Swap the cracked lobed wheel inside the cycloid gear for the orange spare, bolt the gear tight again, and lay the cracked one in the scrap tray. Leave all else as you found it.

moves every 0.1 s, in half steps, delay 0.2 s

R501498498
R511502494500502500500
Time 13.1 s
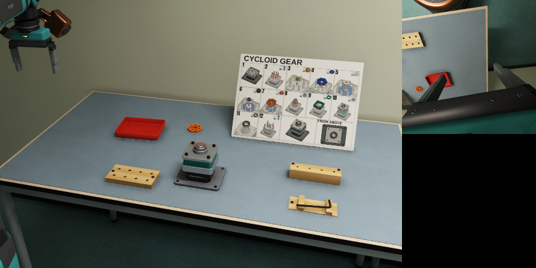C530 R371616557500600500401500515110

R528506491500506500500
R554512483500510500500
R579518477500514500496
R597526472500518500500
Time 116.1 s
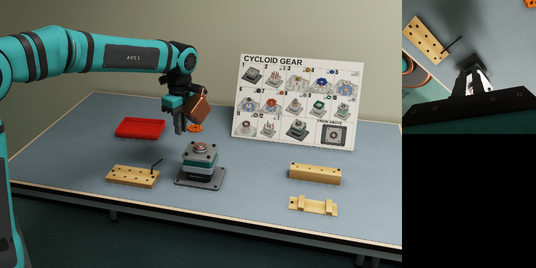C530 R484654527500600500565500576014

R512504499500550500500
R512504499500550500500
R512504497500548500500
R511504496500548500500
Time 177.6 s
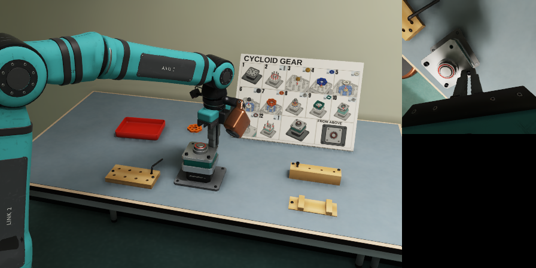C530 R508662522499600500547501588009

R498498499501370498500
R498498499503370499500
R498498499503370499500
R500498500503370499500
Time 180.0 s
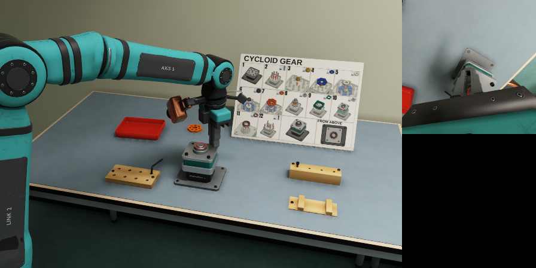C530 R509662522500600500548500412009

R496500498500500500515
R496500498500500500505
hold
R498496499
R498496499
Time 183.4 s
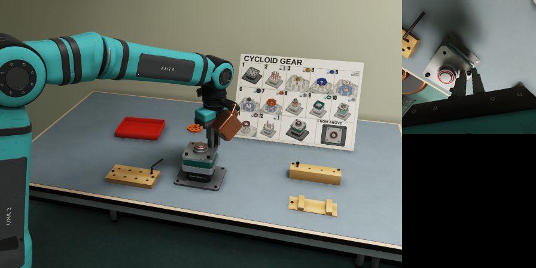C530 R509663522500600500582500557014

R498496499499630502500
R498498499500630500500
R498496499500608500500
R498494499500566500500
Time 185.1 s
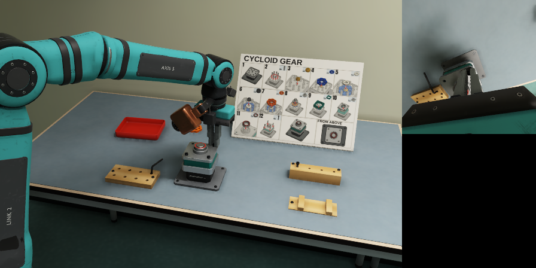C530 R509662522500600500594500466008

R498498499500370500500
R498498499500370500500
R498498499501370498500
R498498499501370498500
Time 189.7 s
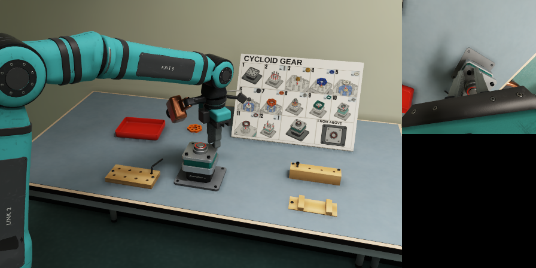C530 R509662522500600500548500413023

hold
R496498498500508500500
R496498498500544500500
R496498498500584500500
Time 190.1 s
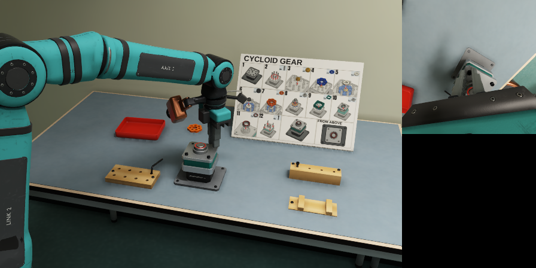C530 R509662522500600500548500412014

R498498499500614500500
R498496499500626500500
R498496499501630498500
R498496499501630498500
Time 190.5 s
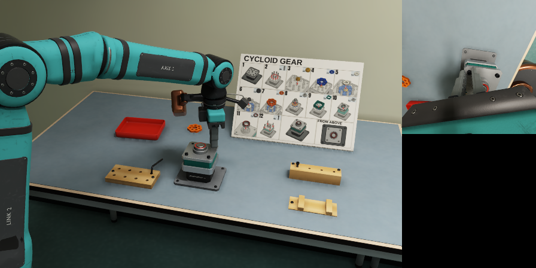C530 R508662522500600499502499400014

R496498498501630498500
R498498499503630499500
R499498497503630499500
R499498497500630500500
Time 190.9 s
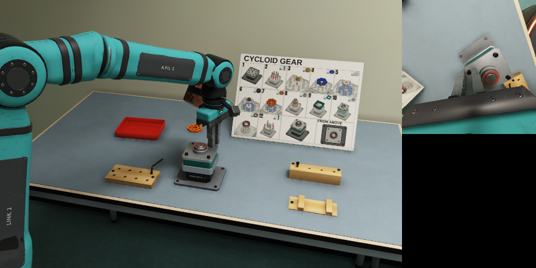C530 R508662522500600499432499426014

R496498498500630500500
R498496499500630500500
R498496499501630498500
R498496499501630498500
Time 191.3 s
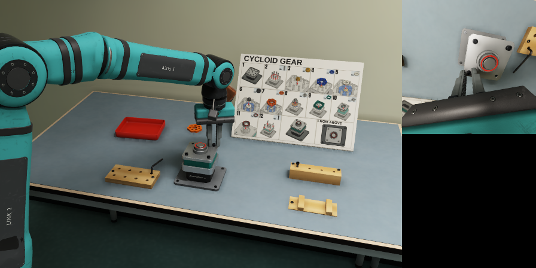C530 R508662522499600500400499494014

R498498499500630500500
R496498498500630500500
R498496499498630499500
R498496499498630499500
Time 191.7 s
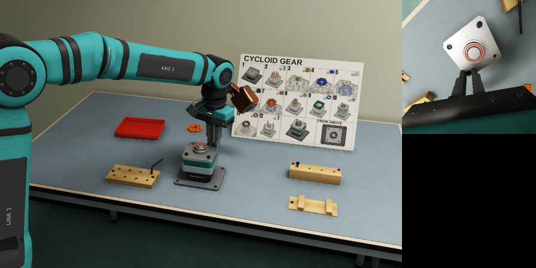C530 R508662522500600501424499565014

R498496499498630499500
R498498499500630500500
R498496499500630500500
R498496499500630500500
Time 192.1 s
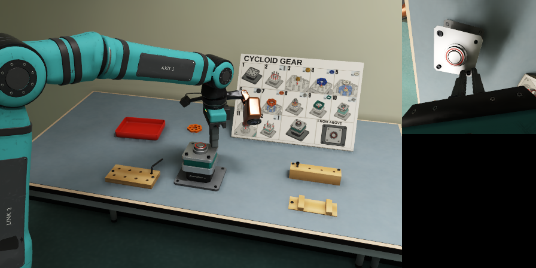C530 R508662522500600500491500600014

R499496497498630499500
R499498497498630499500
R498498499500630500500
R498498499500630500500
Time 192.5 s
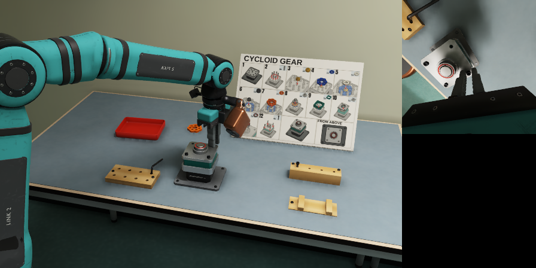C530 R509662522500600500562500578014

R496498498500630500500
R496498498500630500500
R498498499500630500500
R498496499502624501500
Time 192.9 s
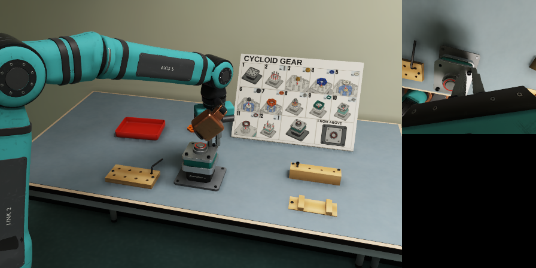C530 R509662522500600500599500513014

R498496499502588501500
R498494499
hold
hold
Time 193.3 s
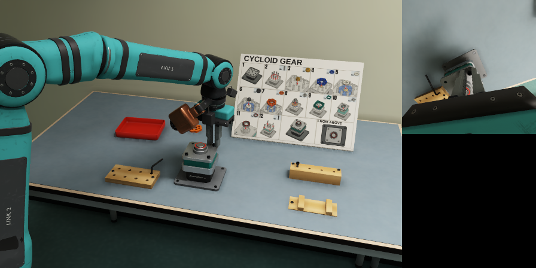C530 R509662522500600500587500451014

hold
R497496497500500500486
hold
hold
hold
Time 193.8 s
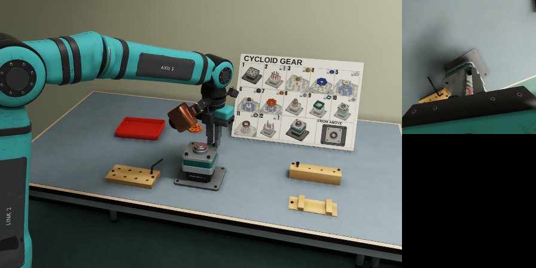C530 R509662522500600500585500448012

R496498498500492500500
R496496498499458502500
R496496498499416502500
R496496498500386500500
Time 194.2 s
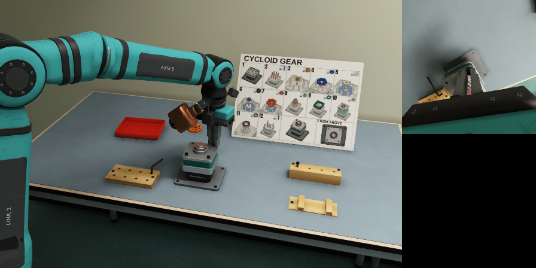C530 R509662522500600500587500450009

R496496498500374500500
R498498499500370500500
R498498499500368500500
R498498499501368498500
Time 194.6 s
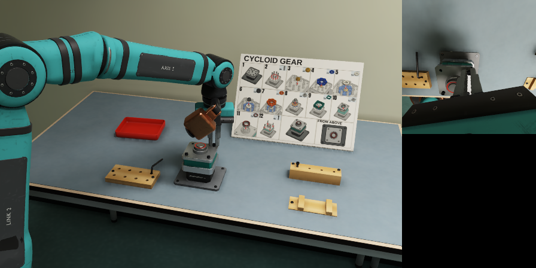C530 R509662522500600500599500511009

R498498499501370498500
R498498499501370498500
R498498499501370498500
R498498499501370498500
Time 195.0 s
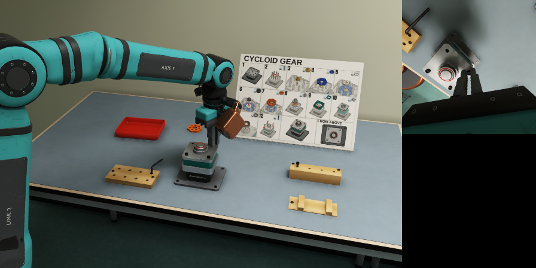C530 R508662522499600500563501578009

R498498499503370499500
R500498500502370501500
R500498500502370501500
R498498499503370499500
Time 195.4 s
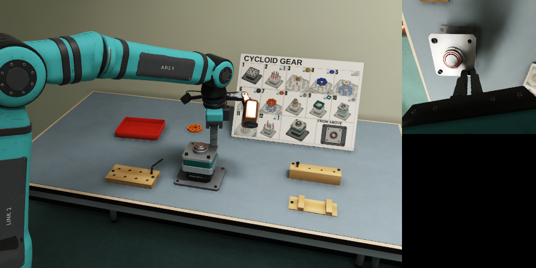C530 R508662522500600499492501600009

R497498501503370499500
R497498501503370499500
R497498501502370501500
R497498501502370501500
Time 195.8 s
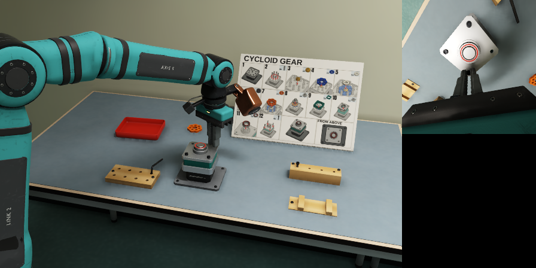C530 R508662522500600499425500566009

R498498499502370501500
R498498499502370501500
R497498501502370501500
R497498501502370501500
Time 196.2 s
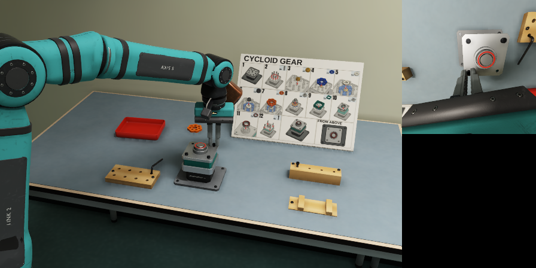C530 R508662521500600500400500495009

R497498501500370500500
R496498500499370502500
R496498500499370502500
R496498500501370503500
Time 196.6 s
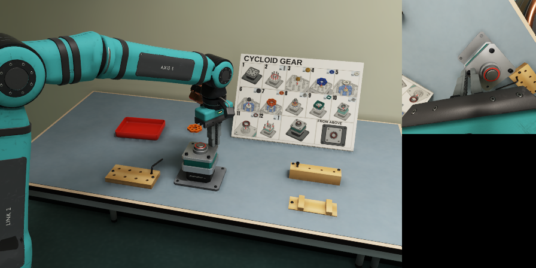C530 R509662521501600500432500427009

R496498500501370503500
R496498500499370502500
R496498500500376500500
R496498500500412500500
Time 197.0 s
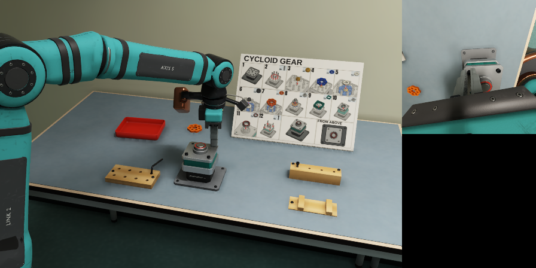C530 R509662522500600500501500400009

hold
R496498500499484502500
hold
hold
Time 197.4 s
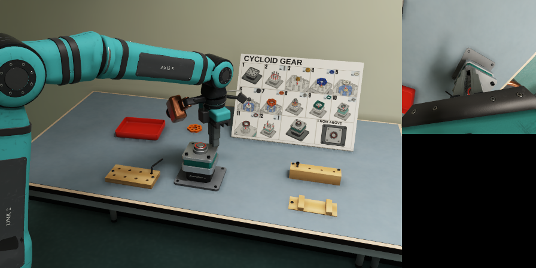C530 R509662522500600500547500412009

hold
R496496500
R496494500
R496492500
R496490500
hold
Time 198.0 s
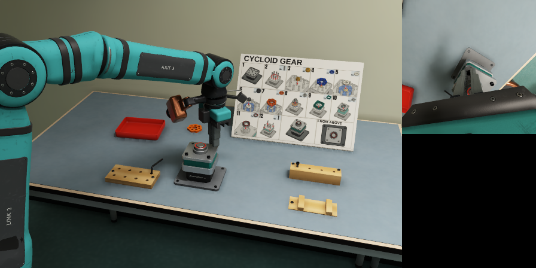C530 R509662522500600500549500413009

hold
hold
R496492498500504500500
R496488498500506500500
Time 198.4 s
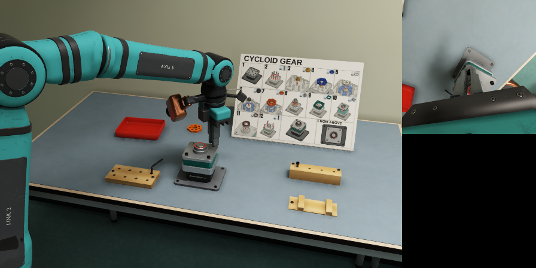C530 R508661522500600500549500413009

R498482499500510500500
R498478499502514501500
R500476500502522501500
R500474500500532500500
